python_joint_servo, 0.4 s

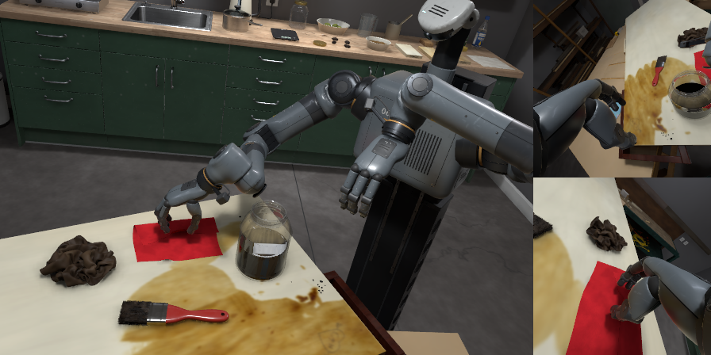R joints 25 41 -27 105 11 -101 81, 594 -312 963, 1 0 -100, 64 -77 1, 43, tips 17 20 124, 26 76 125, 6 82 125, -16 80 121. L joints 91 65 -57 122 -103 95 -101, 440 47 1189, -1 -1 -100, -100 -5 1, 58, tips 17 -10 124, 27 -84 125, 6 -84 125, -16 -84 121. Torso joints 703. Camera 1177 342 1684, -69 -49 -53, -65 75 14
right.servo_j([0.428, 0.716, -0.473, 1.838, 0.194, -1.756, 1.415])
right.gripper.move(0.043)
right.move_thumb(0.017, 0.020, 0.124)
right.move_index(0.026, 0.076, 0.125)
right.move_middle(0.006, 0.082, 0.125)
right.move_ring(-0.016, 0.080, 0.121)
left.servo_j([1.588, 1.126, -0.991, 2.130, -1.802, 1.654, -1.771])
left.gripper.move(0.058)
left.move_thumb(0.017, -0.010, 0.124)
left.move_index(0.027, -0.084, 0.125)
left.move_middle(0.006, -0.084, 0.125)
left.move_ring(-0.016, -0.084, 0.121)
torso.move(0.703)

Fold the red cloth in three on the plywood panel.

right.servo_j([0.363, 0.822, -0.432, 1.927, 0.346, -1.505, 1.101])
right.gripper.move(0.026)
right.move_thumb(0.017, 0.026, 0.124)
right.move_index(0.025, 0.067, 0.125)
right.move_middle(0.006, 0.068, 0.125)
right.move_ring(-0.015, 0.066, 0.120)
left.servo_j([1.587, 1.125, -0.993, 2.131, -1.804, 1.652, -1.770])
left.move_thumb(0.017, -0.009, 0.123)
left.move_index(0.027, -0.084, 0.124)
left.move_ring(-0.016, -0.083, 0.121)
